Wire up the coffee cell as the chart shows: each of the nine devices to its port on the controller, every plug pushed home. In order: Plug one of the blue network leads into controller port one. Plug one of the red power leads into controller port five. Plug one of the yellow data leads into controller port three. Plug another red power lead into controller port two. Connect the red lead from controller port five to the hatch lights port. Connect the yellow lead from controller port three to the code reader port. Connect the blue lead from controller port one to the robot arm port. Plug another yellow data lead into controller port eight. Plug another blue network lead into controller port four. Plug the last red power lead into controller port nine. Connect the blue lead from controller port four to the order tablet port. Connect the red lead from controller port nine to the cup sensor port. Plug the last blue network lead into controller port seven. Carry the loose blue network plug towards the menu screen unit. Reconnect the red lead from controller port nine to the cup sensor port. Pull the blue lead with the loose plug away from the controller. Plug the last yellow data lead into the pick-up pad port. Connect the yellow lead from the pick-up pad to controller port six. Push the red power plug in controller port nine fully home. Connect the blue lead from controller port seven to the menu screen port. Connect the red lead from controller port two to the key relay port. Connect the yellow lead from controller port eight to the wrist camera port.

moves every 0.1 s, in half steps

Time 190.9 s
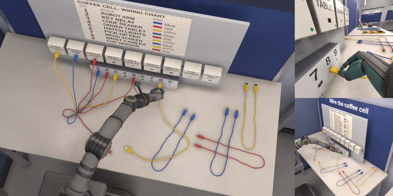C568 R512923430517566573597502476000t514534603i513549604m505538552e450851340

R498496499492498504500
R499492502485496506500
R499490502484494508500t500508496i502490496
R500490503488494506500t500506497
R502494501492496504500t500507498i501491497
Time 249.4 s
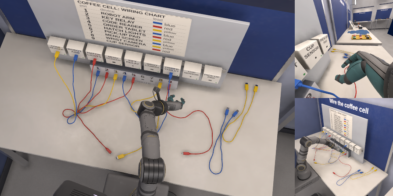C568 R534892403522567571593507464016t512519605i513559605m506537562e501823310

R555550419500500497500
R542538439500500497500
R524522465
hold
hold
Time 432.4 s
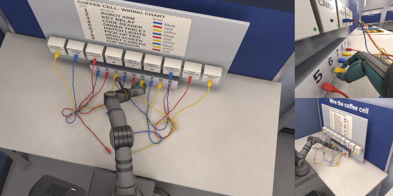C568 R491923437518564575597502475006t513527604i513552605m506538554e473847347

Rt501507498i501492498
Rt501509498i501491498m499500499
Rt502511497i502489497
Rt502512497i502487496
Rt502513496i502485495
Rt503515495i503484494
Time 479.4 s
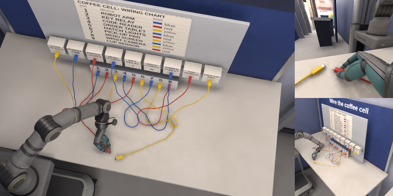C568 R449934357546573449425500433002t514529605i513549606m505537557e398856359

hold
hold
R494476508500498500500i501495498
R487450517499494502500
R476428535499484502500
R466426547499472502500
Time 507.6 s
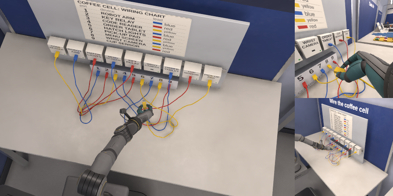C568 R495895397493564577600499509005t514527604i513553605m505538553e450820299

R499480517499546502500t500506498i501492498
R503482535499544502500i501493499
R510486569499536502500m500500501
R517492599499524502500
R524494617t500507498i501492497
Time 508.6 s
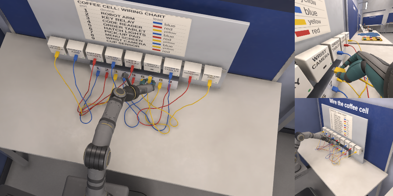C568 R501890428516565574598500479005t514528604i513552605m505537553e452832326

R506496525t501514495
R504498511t501512496i502488496
R503498502t500507498i501493498
Rt500505499i501494499
hold
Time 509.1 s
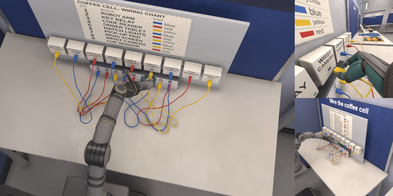C568 R502890431516564575598500479005t513527604i513552605m505537553e452834329

Rm500500501
hold
hold
R500498503492502501500
R501496506483504502500
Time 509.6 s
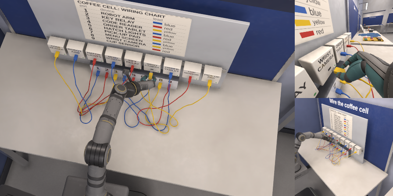C568 R502889431516565574598500479006t513527604i513552606m505537554e452834329

R500496507480506503500
R501498506485504503500
R500500503490502503500
hold
hold
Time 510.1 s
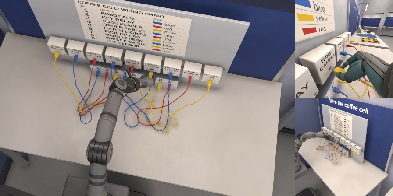C568 R502889432517573567597499476006t513527604i513552606m505537554e454836331

hold
hold
hold
hold
R503500500
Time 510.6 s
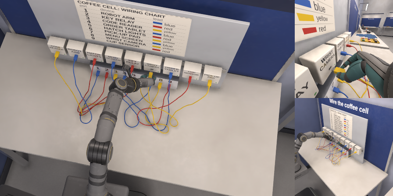C568 R502889432517573567597499476006t513527604i513552606m505537554e454836331

hold
hold
R502498501500502500500
R502498501499502502500
R502498507
R503498510
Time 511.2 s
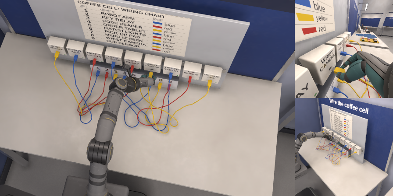C568 R502889433517573566597499475006t513527604i513552606m505537554e454837332

R504500511
R504498511
R504498511502504507500
R503500512503506512500
R503500510503506512500
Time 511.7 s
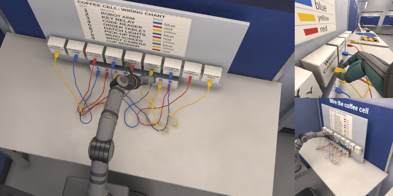C568 R502889435516573566596503474006t512527604i513552606m505537554e455839334

Rt502508498i501492497m500500499
Rt503509497i502490496
Rt503511497i502489496
Rt503513496i502488496
Rt503514495i502486495
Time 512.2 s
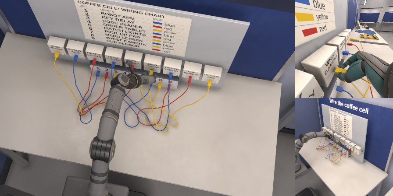C568 R502889435515573567596506472005t512527604i513552605m506537553e456839334

Rt503516495i502485495
hold
R500500503500502500500t504522491i504478491
R500502503500506500500t505523490i505476489
R499502504t505524490i505475489
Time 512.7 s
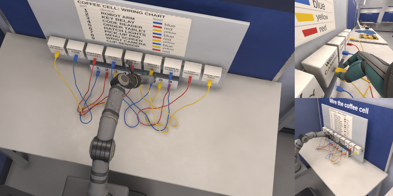C568 R502889435515573566596506471004t512528604i513552605m506537553e456840334

R501502508502506501500
R501502511
R503502515
R504502518
R503502520500498500500
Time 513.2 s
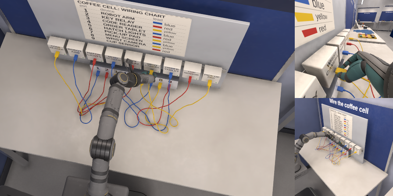C568 R503889436517573566595506468004t511528604i513551605m506537553e456842336

R504502518
hold
hold
Rt508524489
hold
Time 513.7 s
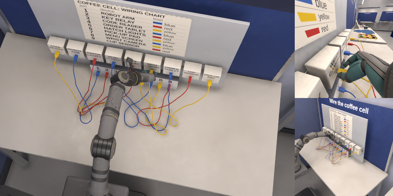C568 R503889438517573566595506469003t510528604i513551605m506537553e456843337

hold
hold
R501502511t509526488i506473487
Rt509528487i506472486
R503502512t509528486i506471485
hold
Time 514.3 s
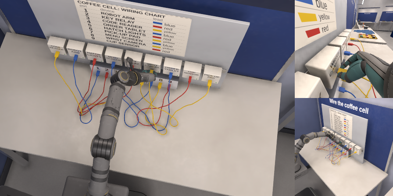C568 R503889438517573566595506469003t511529604i513552605m506537553e456843338

R501504511
hold
hold
R501504508t509525489i505474488
R500504507t510522490i505477489
R499504504t509521492i504478491
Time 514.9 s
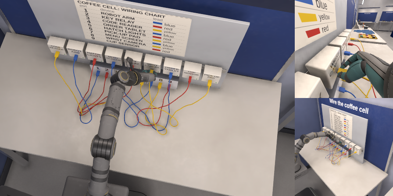C568 R503889438517573566595506469003t511529604i513552605m506537553e456843337

R499504504t509520492i504480491
R499504504t508519493i503480492
Rt508519493i503481493
Rt507518493i503482493
Rt507518493
Ri503482493
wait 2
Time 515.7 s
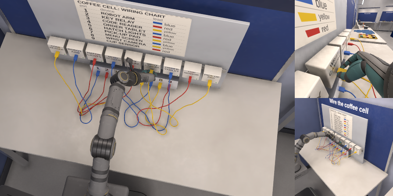C568 R503889438517573566595506469004t513528604i513552605m506537553e456843337

R502500501
hold
hold
hold
R502500501
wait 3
Rt505512496i502487496
Rt501504499i500496499
Rt500499500i500501500
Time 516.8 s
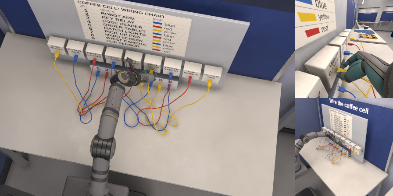C568 R503889438517573566595506469005t513527604i513552605m506537553e456842337

Rt500499500i500501500
Rt501499500i500502500
Rt501498500i500502500
Rt501495500i500504500m500500502
Rm500500505
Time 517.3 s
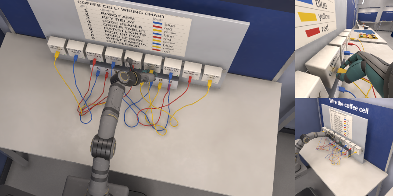C568 R503889438516573566595506469010t513524604i513556606m506537553e456842337

Rt500497500m500499507
Rm500499506
R500500497m500500504
R499502492504496495500
R497506485509492492500m500500502
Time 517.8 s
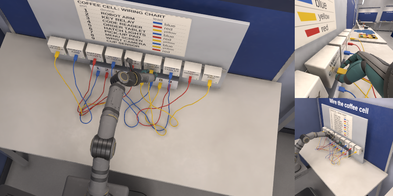C568 R503889438517573567595506470014t513521604i513558606m506536561e456842336

R495508476513490490500t499500500
R496508472514488488500
R498506473511490489500
R497506478509492492500
hold
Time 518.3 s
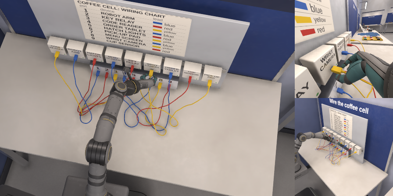C568 R502891433517565574597500477014t512521604i513558606m506536562e453835330

hold
hold
hold
R501498496t500503500i500495500
R500500493t500504500i500494500
Rt500504500i500494499
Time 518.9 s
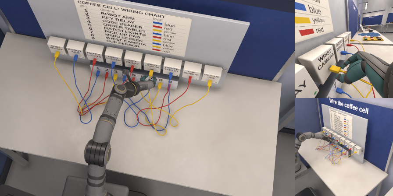C568 R502891432517564575598500478010t513523604i513555606m506536562e452834329

Rt500504500i500493499
Rt500503500i501495500
Rt500504500i500496500
Rt500504500i501496500
Rt500504500i501495500
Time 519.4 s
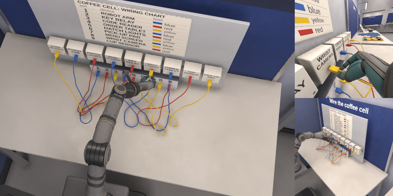C568 R502891431517564575598500478001t513529604i513548605m506536562e452834329

Rt500504500i501495500
Rt500501500i500495499
R500498503t501505498i501494497
R499494504t501512496i502487495m500500498
R498494506t501514495i502486494m500500497
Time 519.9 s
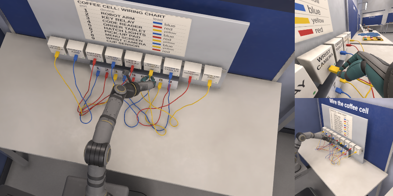C568 R501891431517564575598500478000t513530604i514545605m506536562e452834329

R498494509t502515495i503485494
R500498510m500500497
R501498511500498500500t502514495
R502500514i502484494m500500497
R501502518
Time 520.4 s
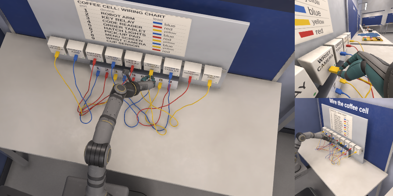C568 R502890431517564575597500478000t513532604i516546606m506536557e452834329

hold
Rm500500497
hold
hold
hold
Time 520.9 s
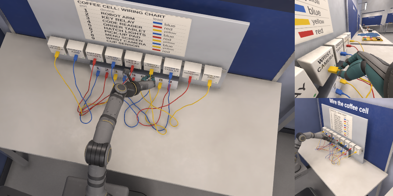C568 R502890432517564574597500477000t514531604i518545606m506536554e452835330

R496502512t500512496i498487494m500501500
R497502508t500504498i497495497m500500503
R495502504t499493500i496508499m500500507
R497500498t500489500i497513499m500500508
R497500490t500489501i498514500
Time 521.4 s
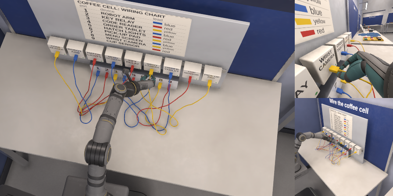C568 R501890432516564575598500479005t513526604i514551605m506536560e452834329

R501500486i498511500
Rt500498500i499503500
hold
R501498498
Ri500499500
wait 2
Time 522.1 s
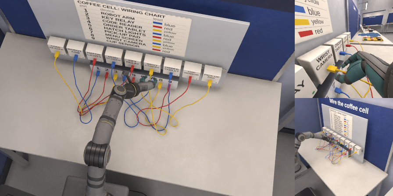C568 R501890430516564575598500479015t513520604i513559605m506537562e452833328

R496486482t500494500i500505500
R490472460t500488500i500511500
R485460431t500488500i500512500
R481458410
R479464396t500496500
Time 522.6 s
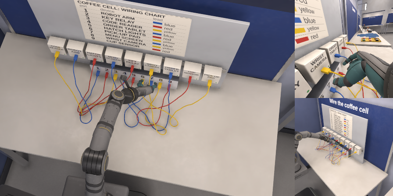C568 R499884421516564575598500479033t513509605i513571605m506537562e450827318

R476470391
R478476397
R481482413
R487488435
R491492455
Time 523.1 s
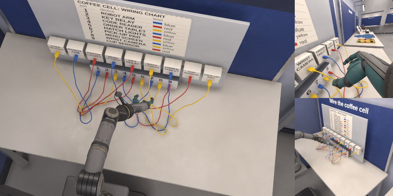C568 R495879400516564575598500479035t513507605i513572605m506537562e448820298

R497496475
hold
hold
hold
hold
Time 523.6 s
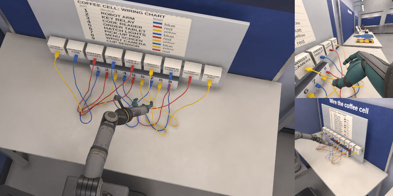C568 R494879397516564575598500479035t513507605i513572605m506537562e448820295

hold
hold
hold
hold
hold
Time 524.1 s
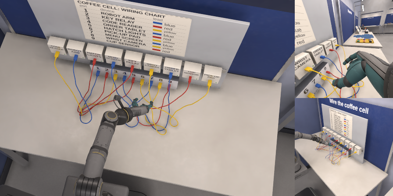C568 R494879397516564575598500479035t513507605i513572605m506537562e448820295

done
